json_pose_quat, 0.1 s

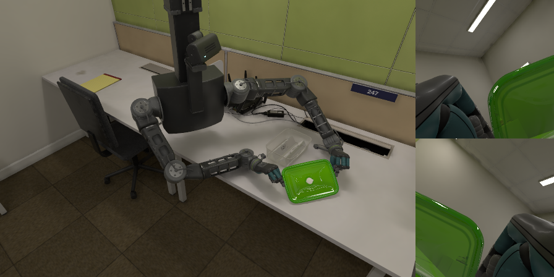R 513 249 60, 82 27 -50, 51 4 86, 0, tips 21 44 80, 18 45 124, 6 43 74, -10 41 66. L 556 503 67, 72 -47 -51, -49 17 -85, 0, tips 21 -44 80, 19 -40 121, 6 -43 75, -10 -40 66. Base. Camera 1170 -304 955, -75 25 -61, 34 94 -4
{"right": {"position": [0.513, 0.249, 0.060], "rotation": [0.266, 0.550, 0.669, 0.423], "gripper": 0.000, "thumb": [0.021, 0.044, 0.080], "index": [0.018, 0.045, 0.124], "middle": [0.006, 0.043, 0.074], "ring": [-0.010, 0.041, 0.066]}, "left": {"position": [0.556, 0.503, 0.067], "rotation": [0.207, -0.463, 0.735, -0.450], "gripper": 0.000, "thumb": [0.021, -0.044, 0.080], "index": [0.019, -0.040, 0.121], "middle": [0.006, -0.043, 0.075], "ring": [-0.010, -0.040, 0.066]}, "base": [0.000, 0.000, 0.000]}

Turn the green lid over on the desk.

{"right": {"position": [0.498, 0.253, 0.042], "rotation": [0.218, 0.576, 0.680, 0.397], "thumb": [0.021, 0.045, 0.080], "index": [0.017, 0.049, 0.125], "middle": [0.006, 0.044, 0.074]}, "left": {"position": [0.543, 0.500, 0.048], "rotation": [0.163, -0.485, 0.750, -0.419], "ring": [-0.010, -0.041, 0.066]}}
